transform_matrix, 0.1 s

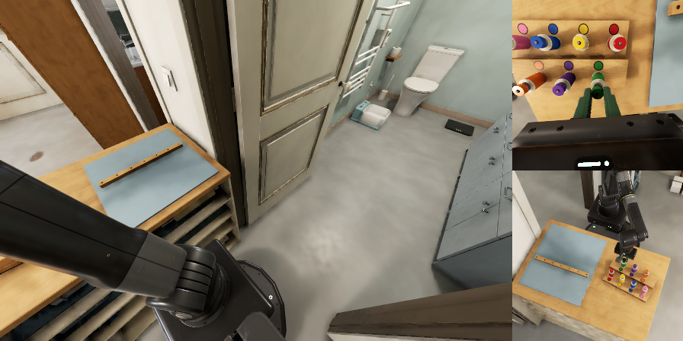R 500 262 142, 0 0 -100, -5 -100 0, 19. Base. Head -45 48. Camera -113 -54 576, 47 -47 -74, -71 -71 0
matrix: 0.999 -0.047 0.001 0.500 -0.047 -0.999 0.001 0.262 0.001 -0.001 -1.000 0.142; gripper: 0.019
base: 0.000 0.000 0.000
head: -0.787 0.839

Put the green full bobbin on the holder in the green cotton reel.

matrix: 0.999 -0.047 0.001 0.499 -0.047 -0.999 0.002 0.262 0.001 -0.002 -1.000 0.138; gripper: 0.000
